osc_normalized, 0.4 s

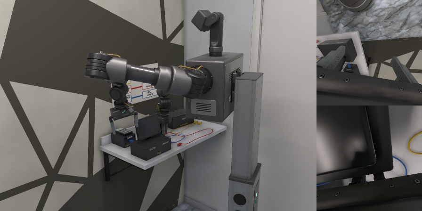R 499 -329 47, 2 -1 -100, -12 -99 0, 16. L 445 214 266, 5 -24 -97, 63 76 -16, 110. Base. Camera -385 1411 784, 45 -85 -27, -89 -46 -3

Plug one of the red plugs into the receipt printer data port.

[0.001, -0.004, -0.006, 0.000, 0.000, 0.000, 0.44, 0.000, 0.000, 0.000, 0.000, 0.000, 0.000, -1.00, 0.000, 0.000, 0.000]
